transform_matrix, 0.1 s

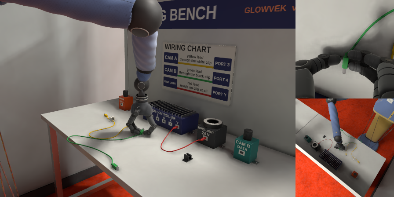R 747 -281 4, 0 0 -100, -48 88 0, 16, tips 0 -21 159, 15 16 158, -15 20 159. Base. Camera 36 -1150 518, 63 73 -28, 76 -65 1
matrix: -0.877 -0.481 -0.004 0.747 -0.481 0.877 0.001 -0.281 0.003 0.003 -1.000 0.004; gripper: 0.016; thumb: 0.000 -0.021 0.159; index: 0.015 0.016 0.158; middle: -0.015 0.020 0.159
base: 0.000 0.000 0.000

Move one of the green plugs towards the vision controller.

matrix: -0.879 -0.477 -0.002 0.746 -0.477 0.879 0.001 -0.282 0.001 0.002 -1.000 0.004; gripper: 0.032; thumb: 0.000 -0.027 0.159; index: 0.015 0.030 0.160; middle: -0.015 0.026 0.160
